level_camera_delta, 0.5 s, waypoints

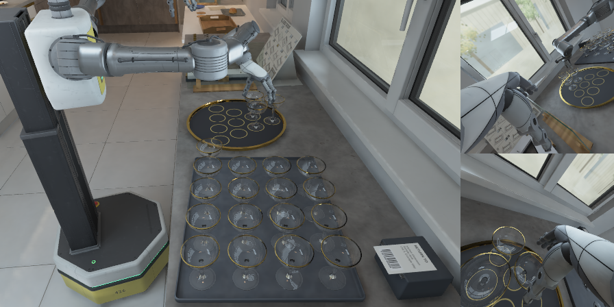R 116 556 1182, 1 100 0, 85 0 -52, 104, tips 9 -10 133, 25 112 135, 7 112 135, -11 113 132. L -227 320 1595, 28 95 -13, -87 31 38, 104, tips 9 10 133, 25 -112 135, 6 -113 135, -11 -113 131. Base. Camera 704, 0 58 81, 100 0 0

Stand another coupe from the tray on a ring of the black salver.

R411453360499502501500t500500500i500500500m500499500r500500500 L500500500i500500500m500500500 B500500500
